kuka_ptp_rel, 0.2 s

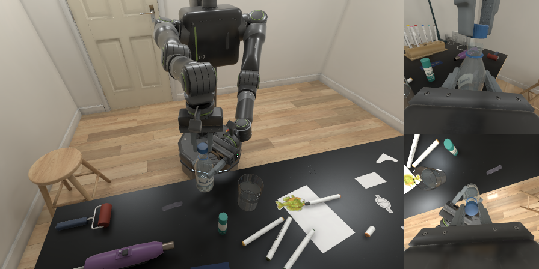R joints 86 13 18 15 -103 -161, 741 -200 195, 0 0 -100, -24 -97 0, 30. L joints 61 -15 26 80 -32 94, 743 -204 99, 52 -83 -18, -85 -53 0, 58. Torso joints 599. Camera 1144 -276 594, -75 14 -65, 22 97 -4

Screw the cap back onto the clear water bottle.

R: PTP_REL {A1 -0.63, A2 -0.07, A3 1.11, A4 0.00, A5 -0.45, A6 0.18}
R: GRIP(24.4)
L: PTP_REL {A1 0.03, A2 0.01, A3 -0.06, A4 0.07, A5 0.01, A6 -0.06}
L: GRIP(52.0)
